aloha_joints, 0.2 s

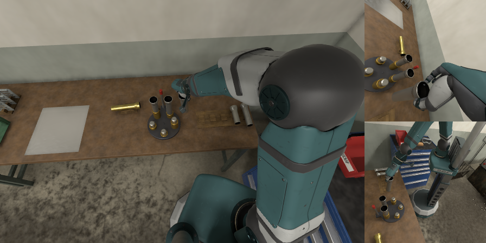R joints -47 23 119 -2 -28, 432 392 1127, 28 -11 -95, 36 93 0, 26, tips 16 18 124, 16 74 125, 7 45 63. Torso joints 803. Base. Camera 0 201 1737, 44 20 -88, 42 -91 0
[-0.816, 0.399, 2.072, -0.038, -0.487, 0.27, 0.016, 0.018, 0.124, 0.016, 0.074, 0.125, 0.007, 0.045, 0.063, 0.803, 0.000, 0.000, 0.000]

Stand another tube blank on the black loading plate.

[-0.842, 0.387, 2.114, -0.089, -0.442, 0.11, 0.016, 0.035, 0.121, 0.017, 0.057, 0.121, 0.007, 0.045, 0.063, 0.803, 0.000, 0.000, 0.000]
